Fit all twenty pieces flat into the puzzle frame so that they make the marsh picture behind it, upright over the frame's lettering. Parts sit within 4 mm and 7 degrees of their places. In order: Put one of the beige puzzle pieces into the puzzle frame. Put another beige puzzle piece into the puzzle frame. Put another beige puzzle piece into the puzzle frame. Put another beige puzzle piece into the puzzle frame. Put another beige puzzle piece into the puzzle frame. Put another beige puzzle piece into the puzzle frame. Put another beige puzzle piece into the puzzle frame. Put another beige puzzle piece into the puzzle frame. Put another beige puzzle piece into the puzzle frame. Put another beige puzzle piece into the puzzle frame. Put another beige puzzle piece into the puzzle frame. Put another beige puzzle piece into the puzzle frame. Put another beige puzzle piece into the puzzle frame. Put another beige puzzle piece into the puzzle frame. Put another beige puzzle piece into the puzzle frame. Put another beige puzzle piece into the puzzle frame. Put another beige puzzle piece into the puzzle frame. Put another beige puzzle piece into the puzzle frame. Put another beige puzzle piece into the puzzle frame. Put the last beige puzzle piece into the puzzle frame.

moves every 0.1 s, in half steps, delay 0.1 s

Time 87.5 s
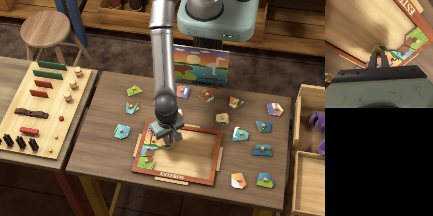C555 R486866473500600500414500449011e487755546

R501508498502500501500
R500510500
R500510500
R499510502
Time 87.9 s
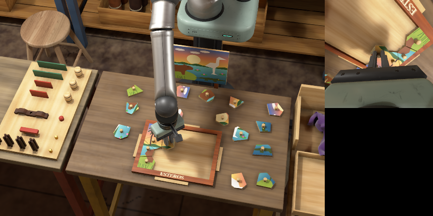C555 R486867473499600501414500449011e488756546

R497508501
R497502503
R497500503
R497500501
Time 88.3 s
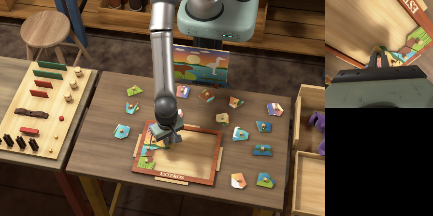C555 R486869474499600501414500449011e487756545

hold
hold
hold
R501500503
hold
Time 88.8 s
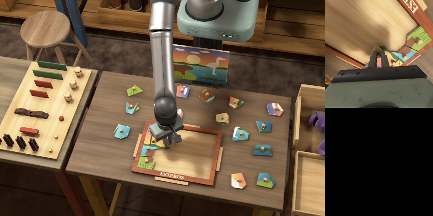C555 R486869474499600501414500449011e487756545

R501498503
R502498501
hold
hold
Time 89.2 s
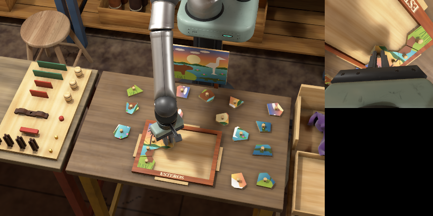C555 R486869474499600501414500449011e487756546

hold
R500500500500500500517
hold
hold
hold
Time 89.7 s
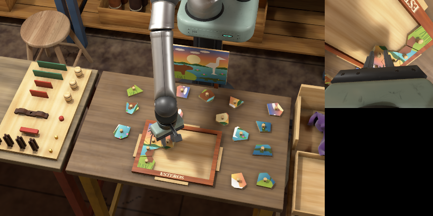C555 R486869474499600501414500449028e487756546

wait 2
R500498500
R500494500
R502482501
R504472502
R507468509503504499500
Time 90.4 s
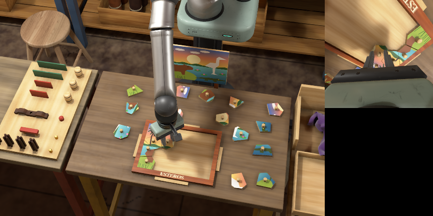C555 R486867474499600501414500449028e488755546

R511468520505510498500
R522478535509518495500
R533488546513526495500
R539496553516530494500
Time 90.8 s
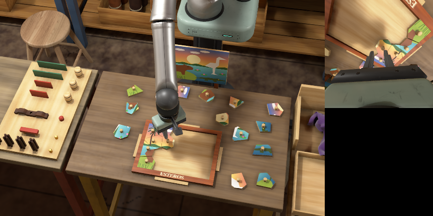C555 R488861477500600503411502454028e489749549

R544498555518530494500
R543500557519530495500
R541500556519530497500
R541500556519530497500
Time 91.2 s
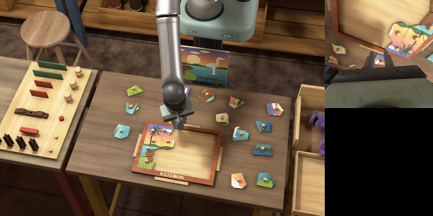C555 R498860491507598516403511479028e492745551

R543500557519530497500
R545502558520530498500
R545500558522530500500
R543500557522530500500
